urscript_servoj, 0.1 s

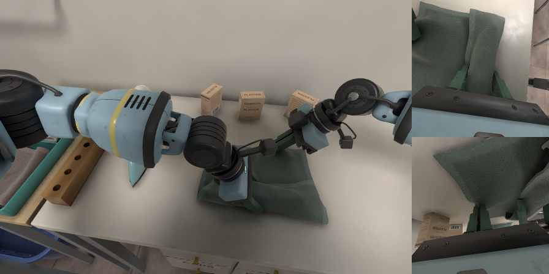R joints 121 40 -106 90 -60 52 -54, 558 -120 864, 0 56 -83, -100 0 0, 3. L joints 114 21 -102 109 82 -45 -1, 421 -73 842, 0 -57 -82, -100 0 0, 53. Torso joints 379. Base. Head 9 49. Camera 202 12 1278, 65 10 -75, 15 -99 0
servoj([2.1193, 0.6986, -1.8535, 1.5698, -1.0464, 0.8989, -0.9415]) # right
rq_move(247) # right
servoj([1.9932, 0.3710, -1.7717, 1.9077, 1.4249, -0.7778, -0.0154]) # left
rq_move(133) # left
set_torso([0.379])
set_base([0.000, 0.000, 0.0000])
set_head([0.1515, 0.8487])

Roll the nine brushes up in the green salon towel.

servoj([2.1106, 0.6824, -1.8513, 1.5497, -1.0464, 0.8953, -0.9460]) # right
rq_move(248) # right
servoj([1.9920, 0.3700, -1.7723, 1.9054, 1.4275, -0.7779, -0.0190]) # left
rq_move(135) # left
set_base([0.000, 0.000, -0.0002])
set_head([0.1545, 0.8487])
